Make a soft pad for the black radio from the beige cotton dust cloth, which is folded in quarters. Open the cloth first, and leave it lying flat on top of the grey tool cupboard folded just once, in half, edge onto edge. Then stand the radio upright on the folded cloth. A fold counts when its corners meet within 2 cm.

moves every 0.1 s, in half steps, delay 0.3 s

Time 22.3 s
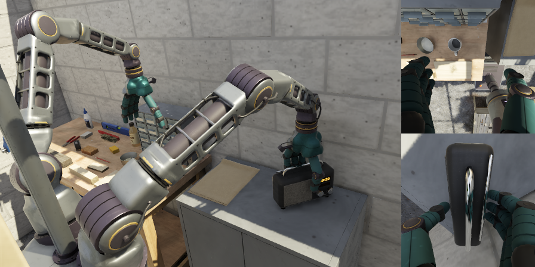C526 R590703524500600500475500597105t500432732i537565735m500565735r463565735e525568447 L411649608500600500578500438202t500620732i537383734m500383734r463383734e360518518

Rt500512500i500488500m500488500r500488500
Rt500512500i500488500m500488500r500488500
Rt500512500i500501500m500501500r500488500
Rt500504500i500499500m500499500r500499500
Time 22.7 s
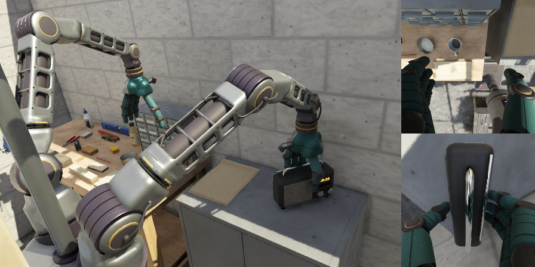C526 R590703524500600500475500597087t500441732i537556735m500556735r463556735e525568447 L411649608500600500578500438202t500620732i537383734m500383734r463383734e360518518

Rt500513498i500493499m500493499r500495499
Rt500521495i500486498m500486498r500489498
Rt500524494i500485497m500485497r500486497
Rt500525494i500483497m500484497r500484497
Rt500525494
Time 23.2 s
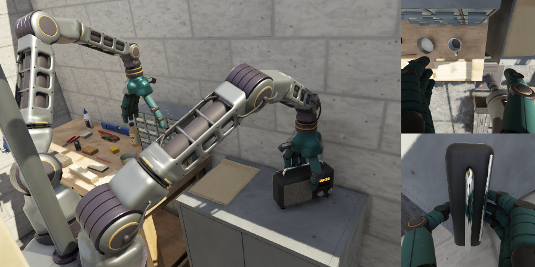C526 R590703524500600500475500597081t500445732i537555735m500554735r463554735e525568447 L411649608500600500578500438202t500620732i537383734m500383734r463383734e360518518

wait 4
R497492497
hold
hold
hold
R500466496
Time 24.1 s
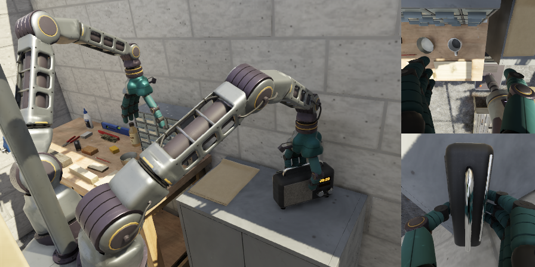C526 R590703524500600500475500597080t500446732i537554735m500554735r463553735e525567446 L412649609500600500578500438202t500620732i537383734m500383734r463383734e360518518

R502444494500502500500
R508440497503512499500
R510450495502524501500
R513472494500534500500
R514482497500538500500
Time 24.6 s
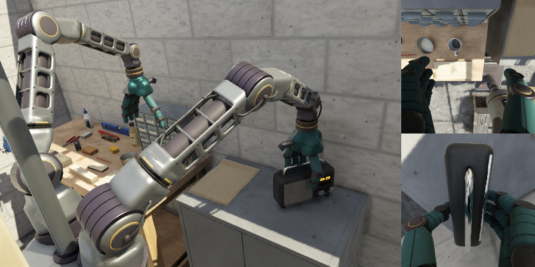C526 R590697524500600500476500597080t500445732i537554735m500554735r463553735e524564445 L412649609500600500578500438202t500620732i537383734m500383734r463383734e360518518

R512490496500538500500
R511490494500536500500
R513488494500536500500
R514488492498536499500
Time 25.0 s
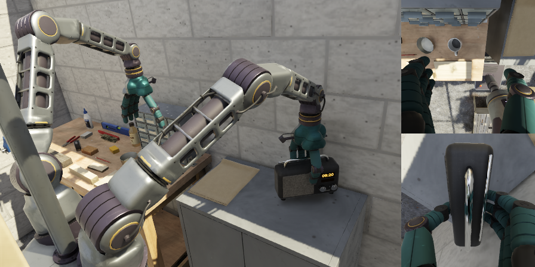C526 R593694523500600501501499600080t500445732i537554735m500554735r463553735e523564446 L412649609500600500578500438202t500620732i537383734m500383734r463383734e360518518

R514490492498536499500
R514492492500536500500
R514492492500536500500
R514494492501536498500
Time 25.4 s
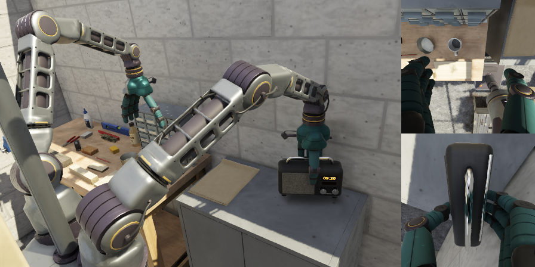C526 R596694522500600500528500596080t500445732i537554735m500554735r463553735e523566448 L412649608500600500578500438202t500620732i537383734m500383734r463383734e360518518

R511496494501534498500
R509502493501530498500
R506516496500518500500
R503530497
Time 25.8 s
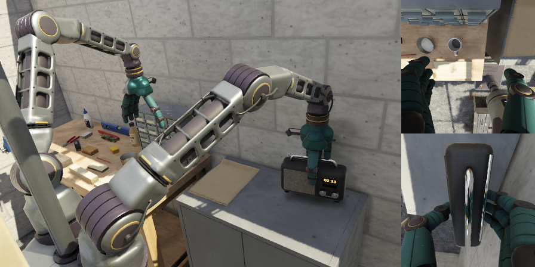C526 R600695521500600500552500585080t500445732i537554735m500554735r463553735e523568449 L412649608500600500578500438202t500620732i537383734m500383734r463383734e360518518

R499530497
R497516497
R497498497
hold
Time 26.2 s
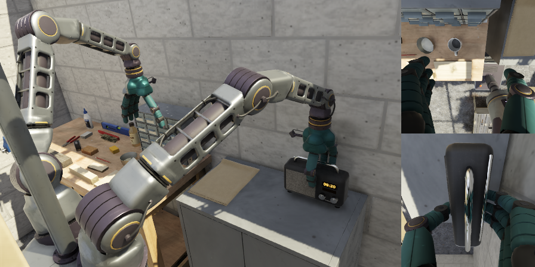C526 R601701521499600500562501579080t500445732i537554735m500554735r463553735e525573451 L412649608500600500578500438202t500620732i537383734m500383734r463383734e360518518

hold
hold
R498490499
hold
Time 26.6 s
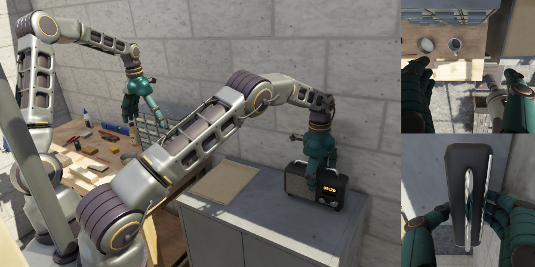C526 R601703520500600500561500579080t500445732i537554734m500553734r463553735e525572451 L411649608500600500578500438202t500620732i537383734m500383734r463383734e360518518

hold
hold
R497490497500498500500
hold
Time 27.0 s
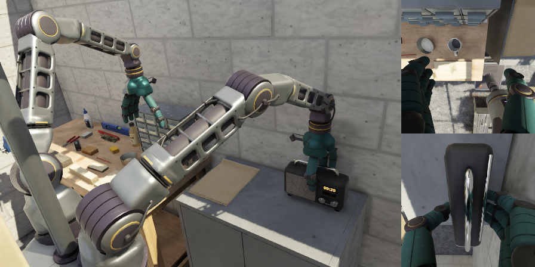C526 R601703521500600500561500579080t500445732i537554735m500553734r463553735e525573451 L412649608500600500578500438202t500620732i537383734m500383734r463383734e360518518

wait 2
R498496499500502500500t500518496i500489498m500490498r500490498
Rt500505499i500497500m500497500r500497500
Rt500499500i500501500m500501500r500501500
Rt500499500i500502500m500502500r500502500
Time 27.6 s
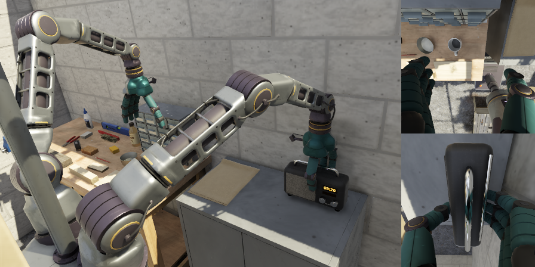C526 R601703520500600500561500579080t500445732i537554734m500553734r463553735e525573451 L412649608500600500578500438202t500620732i537383734m500383734r463383734e360518518

R497496497t500499500i500502500m500502500r500502500
Rt500499500i500503500m500503500r500502500
Rt500494500i500506500m500506500r500506500
Rt500490500i500508500m500508500r500509500
Rt500492500i500505500m500506500
Rt500496500
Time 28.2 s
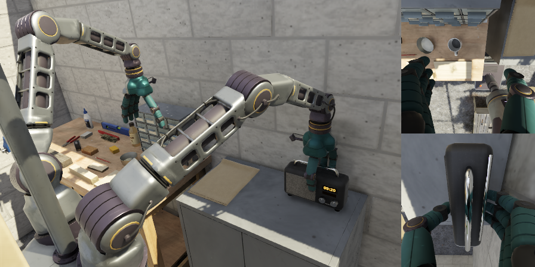C526 R601703521500600500561500579088t500441732i537558735m500558735r463557735e525573451 L411649608500600500578500438202t500620732i537383734m500383734r463383734e360518518

hold
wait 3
R490460505501502498500
R483422511
R479392515
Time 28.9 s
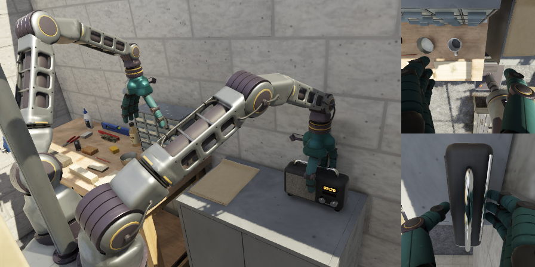C526 R601703520500600500561500579101t500434732i537563735m500563735r463564735e525573451 L411649608500600500578500438202t500620732i537383734m500383734r463383734e360518518

R477396510
R472402511
R464410510
R436434505499502502500
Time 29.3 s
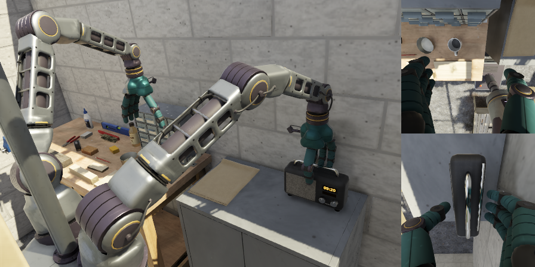C526 R598688523501600501562499578101t500434732i537563735m500563735r463564735e520562449 L411649608500600500578500438202t500620732i537383734m500383734r463383734e360518518

R407462496
R388484491
R394490491
R432494493
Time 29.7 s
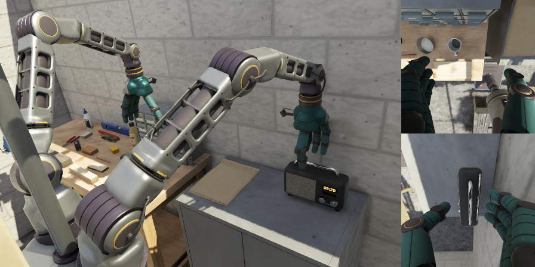C526 R585673524501600501563499578101t500434732i537563735m500563735r463564735e513549445 L412649608500600500578500438202t500620732i537383734m500383734r463383734e360518518

R476496495
hold
R503500497
Rt500499500i500501500r500501500
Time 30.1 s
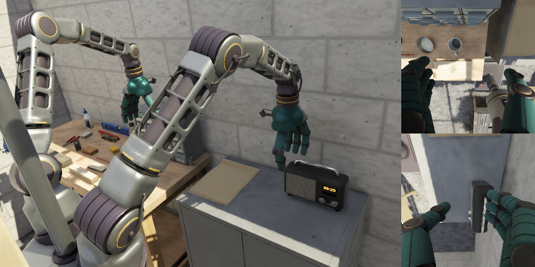C526 R571671523502600501563498578101t500434732i537563735m500563735r463564735e506539442 L411649608500600500578500438202t500620732i537383734m500383734r463383734e360518518

Rt500492502i500515502m500508502r500514502
Rt500478505i500542501m500525504r500542500
Rt500458502i500567492m500534502r500567491
Rt500457498i500570479m500534499r500570479
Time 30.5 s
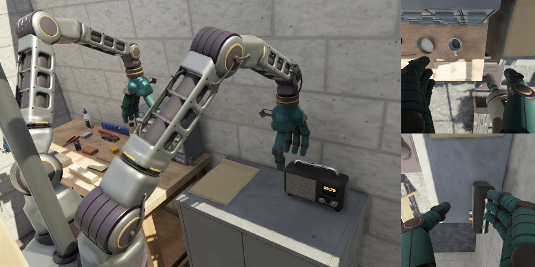C526 R571672523500600500563500578102t500433732i537564735m500564735r463565735e506540443 L412649609500600500578500438202t500620732i537383734m500383734r463383734e360518518

Ri500549477m500529496r500549478
Rt500485497i500526483r500529482
Rt500494498i500516487m500509498r500516488
Rt500496498i500510492
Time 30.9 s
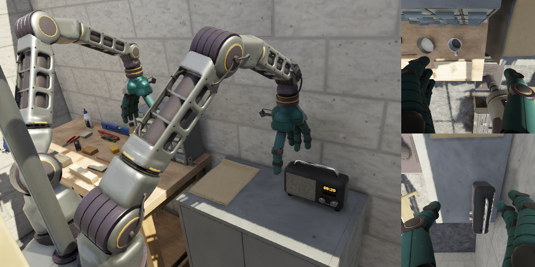C526 R571672523500600500563500578184t500391735i537642723m500603737r463642723e506540443 L411649609500600500578500438202t500620732i537383734m500383734r463383734e360518518

R494498500t500502499m500497500
R468500516t500508499m500491500r500501499
R438504534t500512500m500488500
R419504543t500511500m500489500
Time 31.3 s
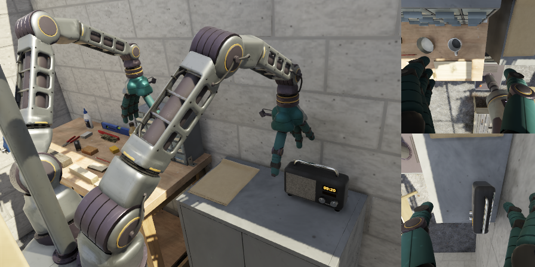C526 R571672523500600500563500578202t500382732i537664707m500616735r463663708e506540443 L411649608500600500578500438202t500620732i537383734m500383734r463383734e360518518

R414506544t500508500m500489500
R418506541t500506500m500489500
R419508542t500505500m500489500
R422512540t500506500m500489500
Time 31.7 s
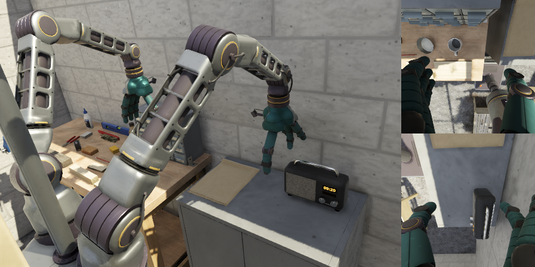C526 R559673530500600500563499578178t500395732i537664707m500602735r463662708e501538446 L412649608500600500578500437202t500620732i537383734m500383734r463383734e360518518

R423518543499498502500t500508500m500489500
R425524544t500508499m500489499
R427526545t500508499m500496500
R432532542t500508499m500495500
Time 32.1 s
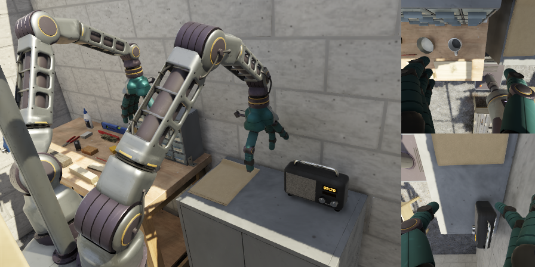C526 R542676539501600500563499578157t500402733i537664707m500587735r463662708e494537453 L411649609500600500578500438202t500620732i537383734m500383734r463383734e360518518

R434536543t500509500
R437542542t500509500m500497500
R438544543t500504501i500497502m500490500r500500499
R441548541t500499500i500499500m500499500r500502498
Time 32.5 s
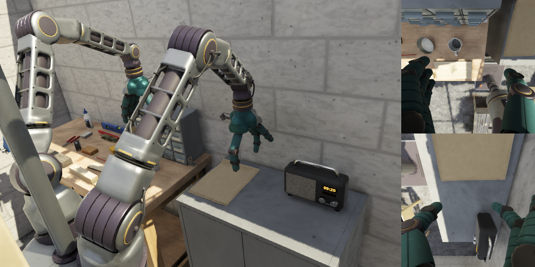C526 R528683549500600499563501578139t500412732i537664707m500579735r463662708e489540461 L411649609500600500578500438202t500620732i537383734m500383734r463383734e360518518

R442548544t500502500i500501499m500502500
R442548544t500503500r500504496
R441548541r500506495
R441550541t500502500
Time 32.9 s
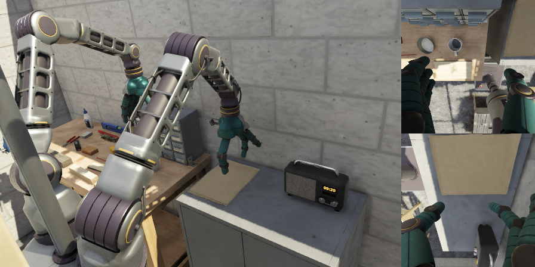C526 R515693558500600499563501578129t500416732i537662708m500574735r463659711e484547471 L411649609500600500578500438202t500620732i537383734m500383734r463383734e360518518

R446546539
R465528525503500499500r500502498
hold
Rr500501499
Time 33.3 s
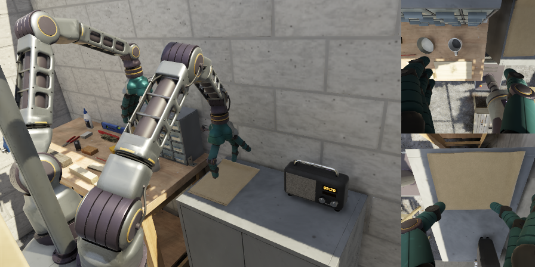C526 R503704568500600499563501578129t500419732i537664706m500577735r463663708e479555481 L411649609500600500578500438202t500620732i537383734m500383734r463383734e360518518

Rr500503497
hold
hold
hold
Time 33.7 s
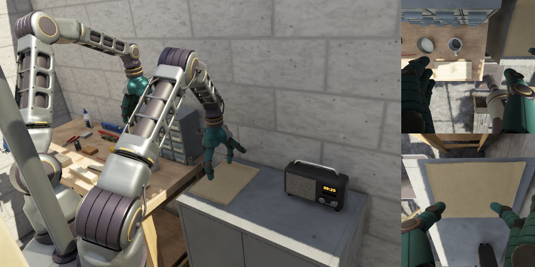C526 R500707570501600499563500578129t500420732i537664706m500577735r463662709e478555482 L411649609500600500578500438202t500620732i537383734m500383734r463383734e360518518

R501496498
hold
hold
R501518498t500503500m500497500r500503497
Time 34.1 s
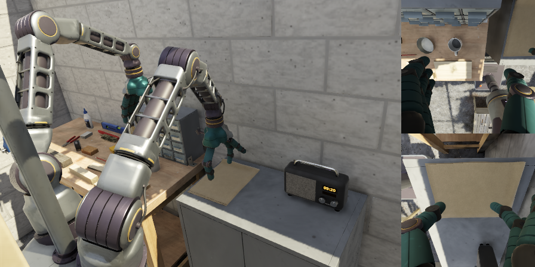C526 R500706570500600499563500578129t500420732i537664706m500577735r463661709e478555481 L411649609500600500578500438202t500620732i537383734m500383734r463383734e360518518

R498540499m500496500r500502498
R499556497502498501500t500510500i500494505m500484500r500499500
R499554497502498501500t500503500i500500501m500498500r500504497
R499550497502498501500t500506500i500498502m500491500r500503497
R496546499502498501500t500499500i500503498m500506500r500506494
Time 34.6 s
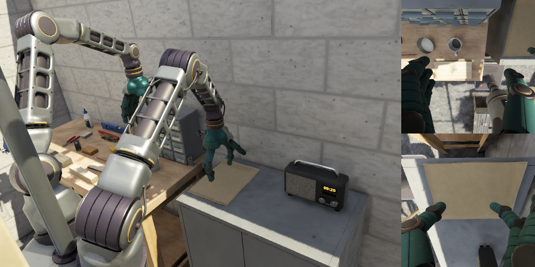C526 R500714571500600499562500578119t500423732i537663708m500571735r463659711e478560484 L411649609500600500578500438202t500620732i537383734m500383734r463383734e360518518

R499528497r500506495
Rr500506494
hold
Rr500505495
